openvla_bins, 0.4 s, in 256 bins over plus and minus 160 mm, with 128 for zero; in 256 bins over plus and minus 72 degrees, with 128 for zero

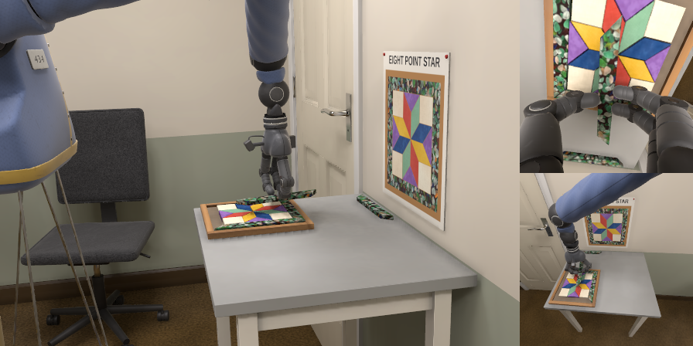R 49 59 1461, 5 97 23, -31 -20 93, 18, tips 0 -21 159, 15 19 160, -15 19 160. Base. Camera 446, -4 -97 -22

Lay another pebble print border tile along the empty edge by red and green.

55 133 119 125 53 111 4 128 128 128 128 128 128 128 128 128 128 128 128
